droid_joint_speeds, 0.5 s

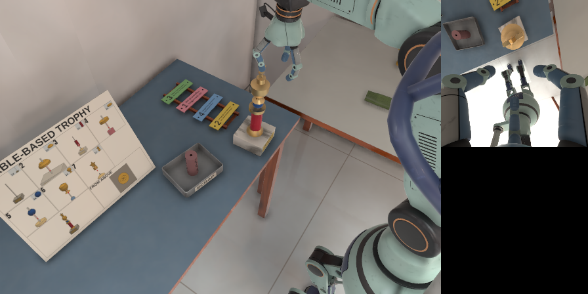R joints 21 8 82 3 81 121, 434 -156 373, 0 0 -100, -79 -62 0, 70, tips 0 -43 147, 37 21 146, -37 21 146. Torso joints 230. Base. Camera 131 526 976, 36 -49 -79, -81 -59 0

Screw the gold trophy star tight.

[0.01, -0.26, 0.31, 0.00, -0.05, -0.01, 0.51, 0.000, 0.000, 0.000, 0.000, 0.000, 0.000, 0.000, 0.000, 0.000, 0.000, 0.000, 0.000, 0.000]
